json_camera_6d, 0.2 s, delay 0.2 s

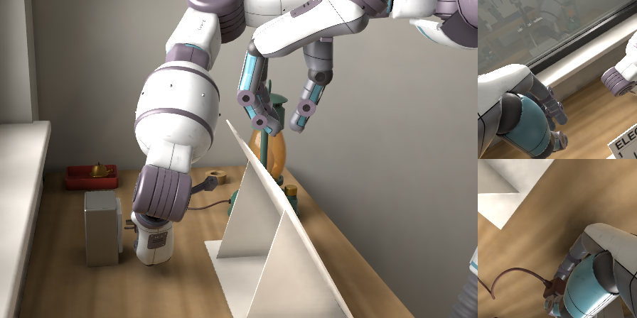R -188 131 1321, -39 -17 91, 2 98 19, 12, tips 22 36 153, 23 79 154, 9 56 79. L 58 -52 839, -4 89 46, 100 2 4, 10, tips 21 -43 153, 33 -73 155, 9 -73 154. Base. Camera 598, 3 -95 -30
{"right": {"position": [-0.188, 0.131, 1.321], "rotation": [0.922, -0.091, 0.376, 0.019, 0.982, 0.189], "gripper": 0.012, "thumb": [0.022, 0.036, 0.153], "index": [0.023, 0.079, 0.154], "middle": [0.009, 0.056, 0.079]}, "left": {"position": [0.058, -0.052, 0.839], "rotation": [-0.023, -0.461, 0.887, 0.999, 0.023, 0.037], "gripper": 0.010, "thumb": [0.021, -0.043, 0.153], "index": [0.033, -0.073, 0.155], "middle": [0.009, -0.073, 0.154]}, "base": [0.000, 0.000, 0.000]}

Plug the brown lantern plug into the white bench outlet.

{"right": {"position": [-0.191, 0.131, 1.321], "rotation": [0.922, -0.090, 0.376, 0.019, 0.982, 0.190], "gripper": 0.000, "thumb": [0.026, 0.062, 0.145], "index": [0.027, 0.054, 0.146], "middle": [0.009, 0.056, 0.079]}, "left": {"position": [0.058, -0.052, 0.839], "rotation": [-0.023, -0.461, 0.887, 0.999, 0.022, 0.037], "gripper": 0.010, "thumb": [0.021, -0.043, 0.153], "index": [0.034, -0.073, 0.154], "middle": [0.009, -0.073, 0.154]}, "base": [0.000, 0.000, 0.000]}
